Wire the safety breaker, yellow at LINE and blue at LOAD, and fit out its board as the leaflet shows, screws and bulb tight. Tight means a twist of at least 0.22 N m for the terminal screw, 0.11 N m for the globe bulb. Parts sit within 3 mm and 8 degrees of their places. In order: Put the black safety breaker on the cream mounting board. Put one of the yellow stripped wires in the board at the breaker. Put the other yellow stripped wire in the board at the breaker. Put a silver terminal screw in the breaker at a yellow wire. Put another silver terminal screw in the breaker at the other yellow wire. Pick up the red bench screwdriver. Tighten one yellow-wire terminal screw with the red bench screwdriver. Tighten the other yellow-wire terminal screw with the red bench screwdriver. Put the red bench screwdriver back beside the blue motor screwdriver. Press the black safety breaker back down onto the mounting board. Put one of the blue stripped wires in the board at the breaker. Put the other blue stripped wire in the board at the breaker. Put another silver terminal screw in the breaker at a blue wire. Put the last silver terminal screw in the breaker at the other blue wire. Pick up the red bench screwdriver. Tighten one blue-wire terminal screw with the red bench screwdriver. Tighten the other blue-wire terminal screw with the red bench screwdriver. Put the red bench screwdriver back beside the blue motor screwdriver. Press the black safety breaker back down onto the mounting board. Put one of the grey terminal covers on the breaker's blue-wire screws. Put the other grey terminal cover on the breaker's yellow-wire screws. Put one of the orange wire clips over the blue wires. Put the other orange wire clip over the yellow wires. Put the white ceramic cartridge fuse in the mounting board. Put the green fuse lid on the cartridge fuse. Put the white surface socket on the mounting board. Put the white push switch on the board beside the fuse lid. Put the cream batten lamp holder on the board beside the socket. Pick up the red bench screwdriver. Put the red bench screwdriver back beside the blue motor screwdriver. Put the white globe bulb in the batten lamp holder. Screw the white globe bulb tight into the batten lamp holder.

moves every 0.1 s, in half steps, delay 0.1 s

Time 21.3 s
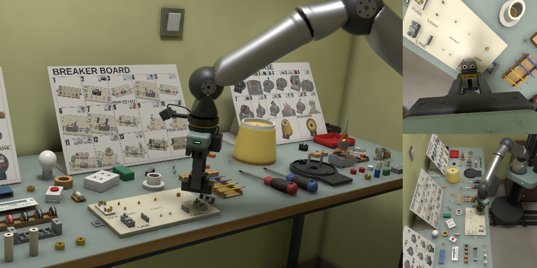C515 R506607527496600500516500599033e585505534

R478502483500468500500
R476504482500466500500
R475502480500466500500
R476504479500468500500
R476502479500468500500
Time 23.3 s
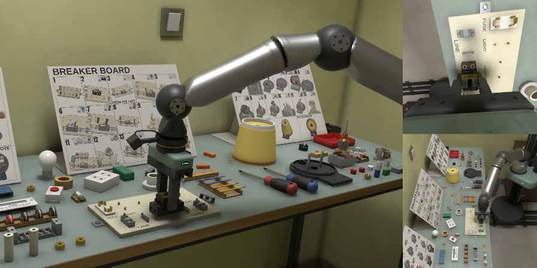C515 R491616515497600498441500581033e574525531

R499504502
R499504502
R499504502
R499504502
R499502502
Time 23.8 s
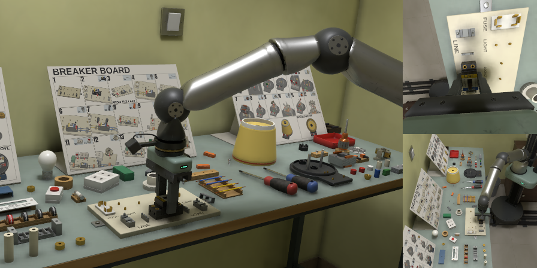C515 R491618515498600498441500580033e573526531

R499504502
R499504502
R499506502
hold
R500500500500500500500
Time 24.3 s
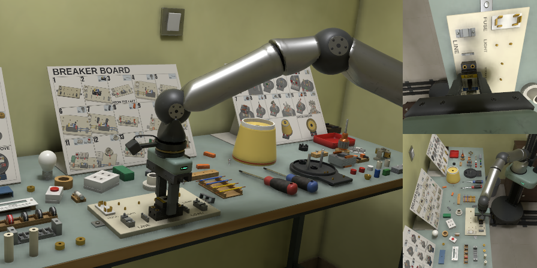C515 R491618515498600498441500580033e573526531

R499500502
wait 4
R499504502
R499506502
R499508502
R498512503
hold
hold
R498508503
R498504503
R498500503
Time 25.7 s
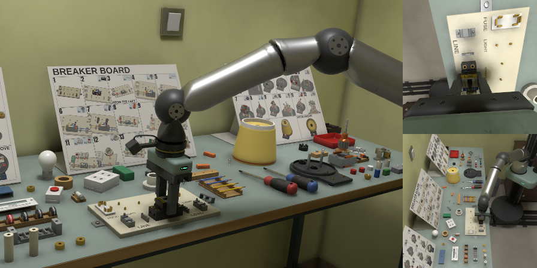C515 R491618515498600498441500580033e573526531

R498498503
R498496503
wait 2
R498500503500500500514
R498498503
R498480499
R500456497
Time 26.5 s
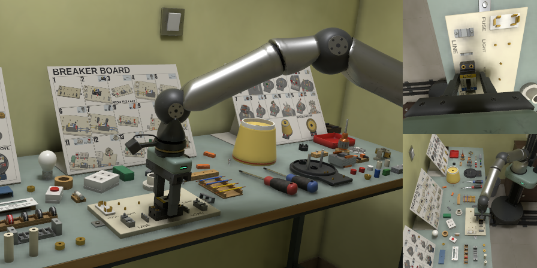C515 R490618515497600498441500581047e573526531

R500444497
R500448497
R500468497
hold
hold
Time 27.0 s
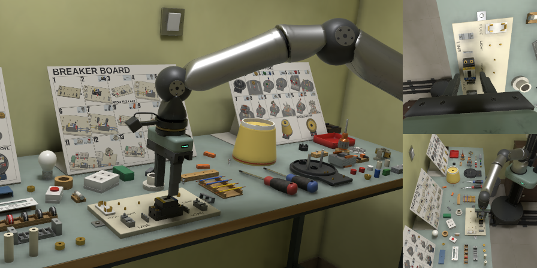C515 R490606515497600498441500580047e575521531

R526496528496500505486
R554490554491500511500
R564486567489500514500
R561492562489500514500
R560494564489500514500
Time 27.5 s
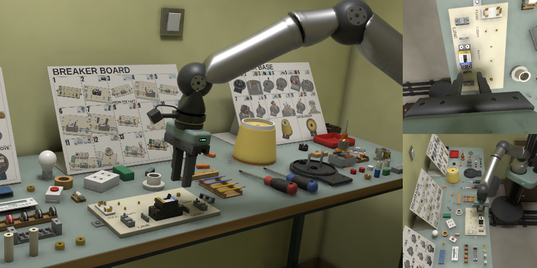C515 R498605523492599494441500580033e584508541

R560492566489500514485
R557500567488500516500
R556508571487500517500
R557516574485500519500
R558518572485500519500
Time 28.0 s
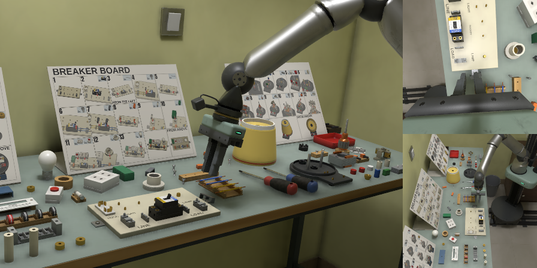C515 R516604543475595482441500580018e602496558

R561516572485500519500
R558518570487500517500
R540534546491500511500
R518548519
R505534504
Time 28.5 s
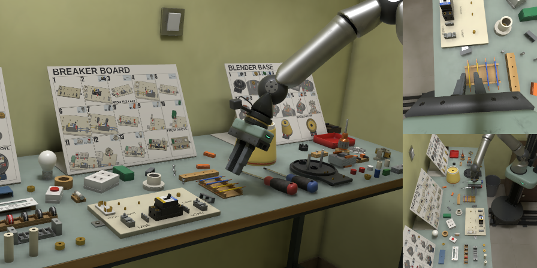C515 R531610561460587471441500581018e620499580

R502512501
hold
hold
R501514496500500500503
R502528491
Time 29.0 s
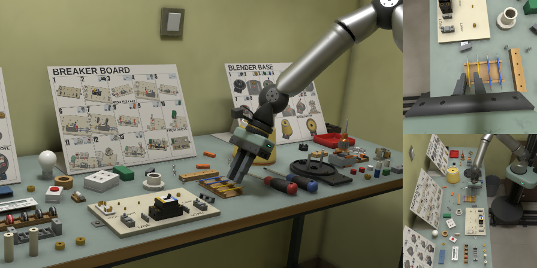C515 R531615561461587471441500580018e619502581

R500528493500500500495
R502520497
hold
R500504500
hold
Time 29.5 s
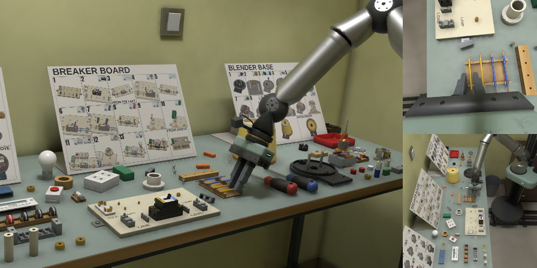C515 R532620560461587471441500580016e616505582

R500500500500500500484
hold
hold
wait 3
R500486500
R498470496
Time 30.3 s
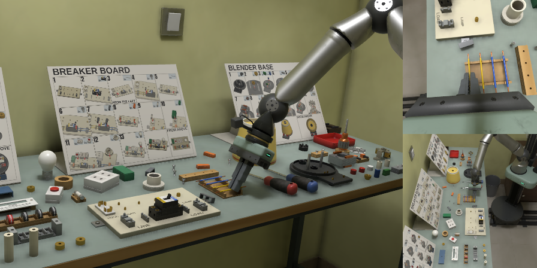C515 R532621560460587471441500580003e616505582

R490458487
R479452479
R473448476
R470452474
R453468459
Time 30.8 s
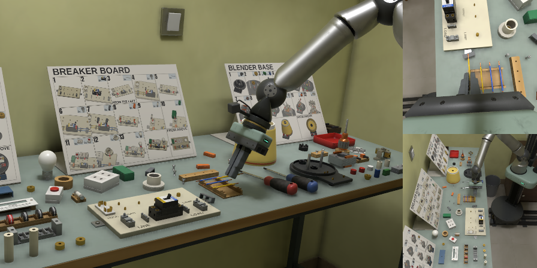C515 R528609556461587471441500580003e618498577

R437488441
R426498435e441518465
R426498435
R427498434
R426498433
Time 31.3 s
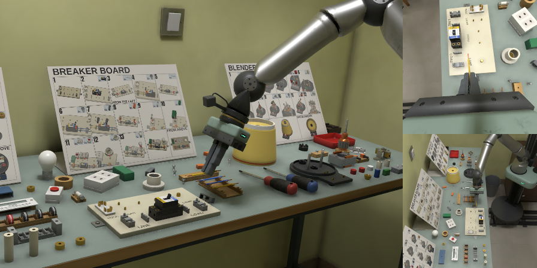C515 R511605541461587471441500580003e605500567

R427498434
R428500432500500500500
R430500431
R430502431
R435508437
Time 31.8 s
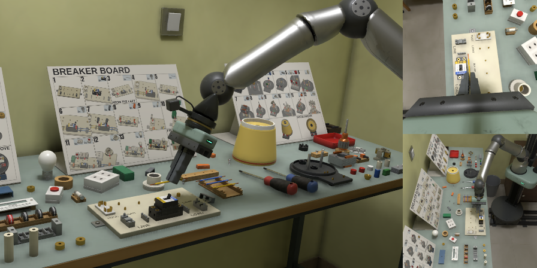C515 R491605522461587471440500580003e589508553

R441516445
R446516449
R452518451
R470524470
R489528491
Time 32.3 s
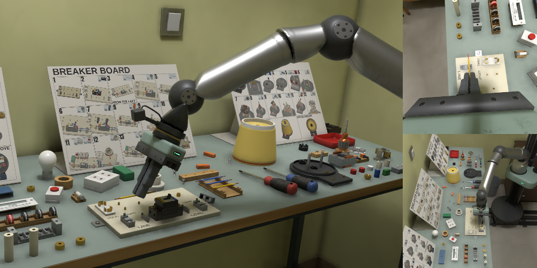C515 R475608506461588471440500580003e577521540

R499530502
R500530500
R501520498
hold
hold
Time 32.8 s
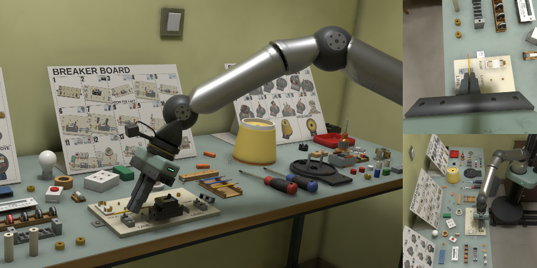C515 R474616505461587471440500580003e575525539

hold
hold
R500504500
R500508500
R499510502
R500508500
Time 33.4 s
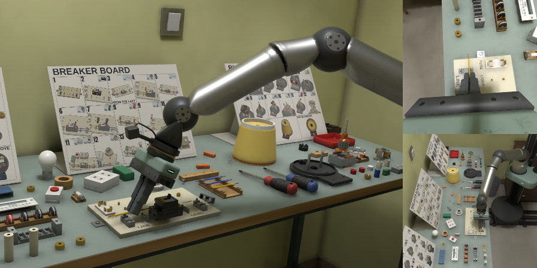C515 R474617505461587471441500580003e575526539

R500508500
R500506500
R502504501
R502504501
hold
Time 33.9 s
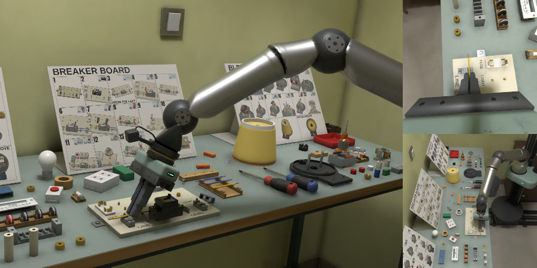C515 R474618505461587471440500580003e574527539

R499504502
R499504502
R499504502
R500500500
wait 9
R500502500
hold
R500504500
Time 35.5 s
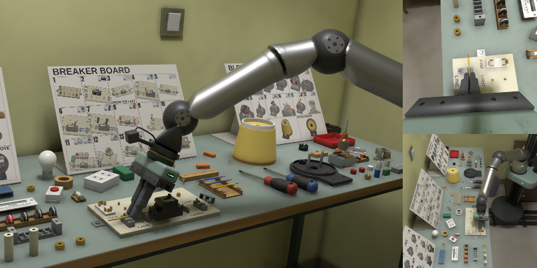C515 R474619505461587471440500580003e574527540

hold
R499502502
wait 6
R502502501
hold
R500502500
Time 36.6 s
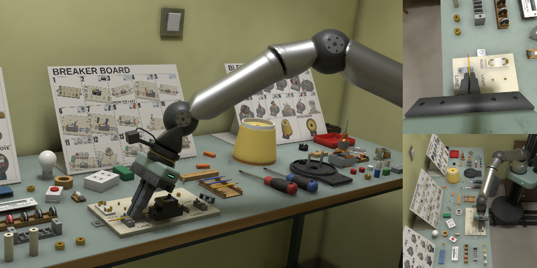C515 R474619505461587471440500580003e574527540

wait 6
R500500500
hold
R502500501
hold
R502500501
hold
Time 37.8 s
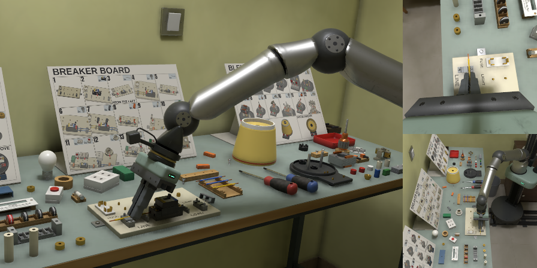C515 R474619505461587471440500580003e574527540

R502500501
R503500502
hold
R502500501
R502500501
R503500502
R503500502
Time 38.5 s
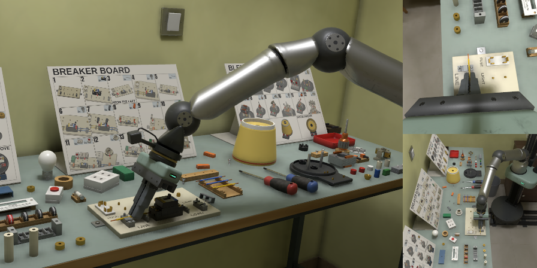C515 R475619506461587471441500580003e575526540

R503500502
hold
R502500501
R503500502
hold
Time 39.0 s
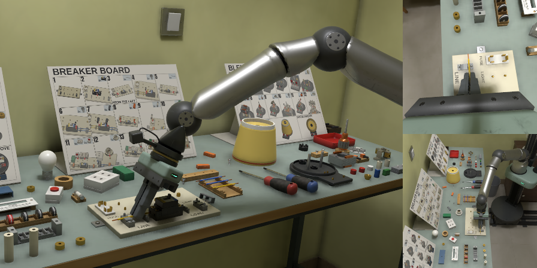C515 R476619506461587471440500580003e575526541

R502500501
R502502501
R503500502
hold
R503502502
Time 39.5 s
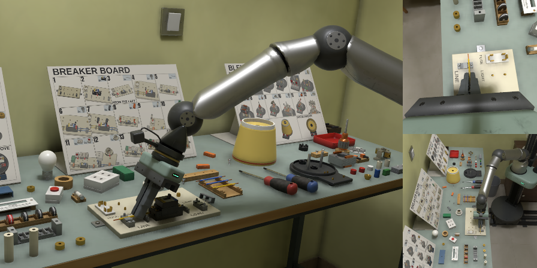C515 R476619507461587471440500580003e575525541

hold
hold
R502502501500500500515
R500500500500500500507
R501492498
R500482500
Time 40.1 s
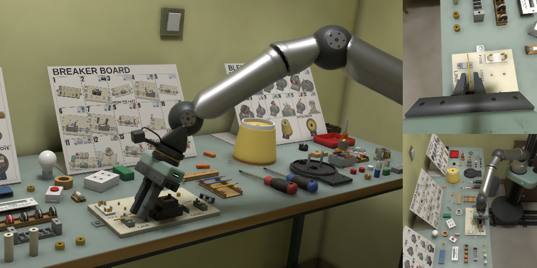C515 R476619507460587471441500580017e576525542

R498478499
R497476498501500498535
R485464491506500492500
R474452485510500487500
R469448478512500484500
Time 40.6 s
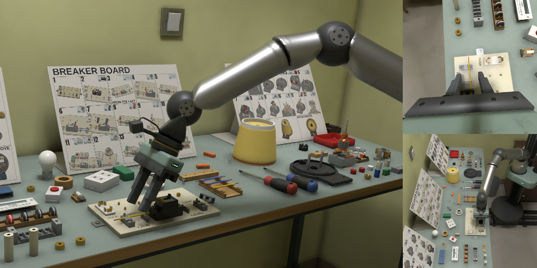C515 R476614507462588471441500580039e576523539

R471452482511500486500
R483472489507500490500
hold
R500498500
hold
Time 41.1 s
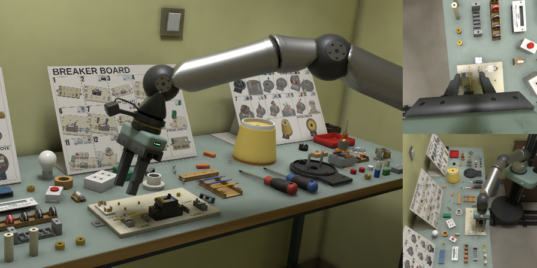C515 R469603503472594479441500580044e572529528

R504500505499500502471
R527496531
R553492559498500503500
R566490571496500505500
R568494570
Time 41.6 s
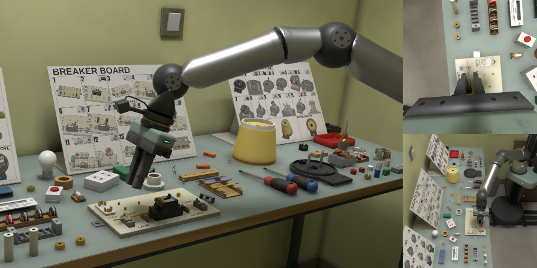C515 R475602509470593478441500580015e576520535

R566494568498500503500
R566494571
R568494570496500502500
R566498568496500502500
R565504570498500503500
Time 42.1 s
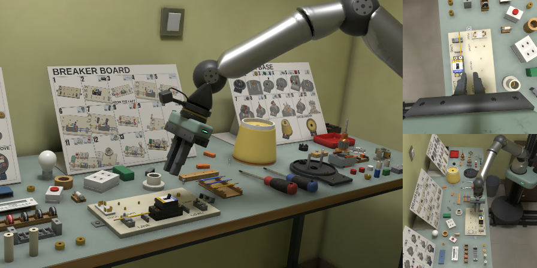C515 R494600528467591476441500581015e591505551

R562510570498500503500
R559512568496500505500
R559514568496500505500
R562514568498498503500
R562514568496498502500
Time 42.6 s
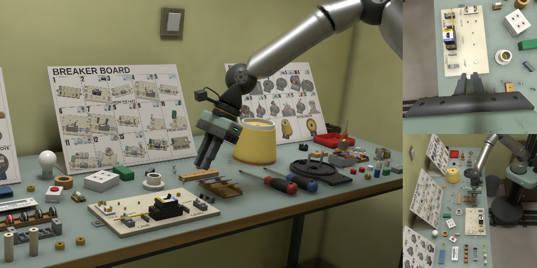C515 R511603548463589474441499581015e605499566

R559514568495500504500
R555518563
R538530542499500502500
R518542519
R508546509
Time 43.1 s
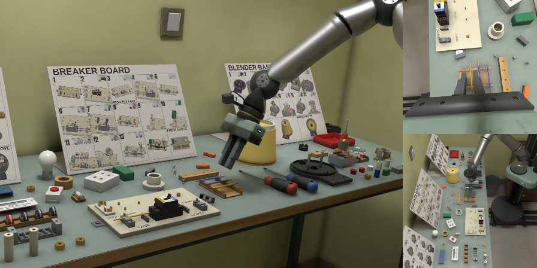C515 R526608564461587471441500580015e618500579

R508542506
R505526504
R502508501
hold
R500500500
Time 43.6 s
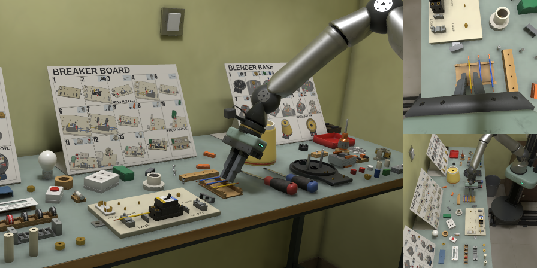C515 R527616566461587471441500580015e616505582

R498502499
R498508499
R498514499
R498516499499500502500
R498516499
